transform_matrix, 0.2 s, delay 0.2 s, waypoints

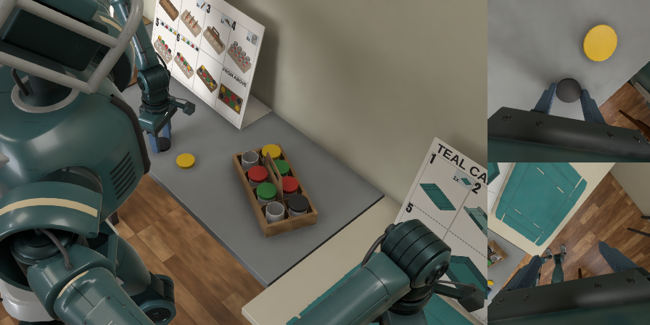R 500 -344 343, 0 0 -100, 0 -100 0, 110. L 149 406 15, 0 1 -100, -50 -87 0, 46. Base. Camera 269 -727 1124, 6 68 -73, 100 -8 1
right matrix: 1.000 -0.001 0.000 0.500 -0.001 -1.000 0.001 -0.344 0.000 -0.001 -1.000 0.343; gripper: 0.110
left matrix: 0.865 -0.502 -0.001 0.149 -0.502 -0.865 0.005 0.406 -0.003 -0.004 -1.000 0.015; gripper: 0.046
base: 0.000 0.000 0.000

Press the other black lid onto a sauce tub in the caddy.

left matrix: 0.865 -0.502 0.004 0.152 -0.502 -0.865 -0.002 0.404 0.005 0.000 -1.000 0.049; gripper: 0.037
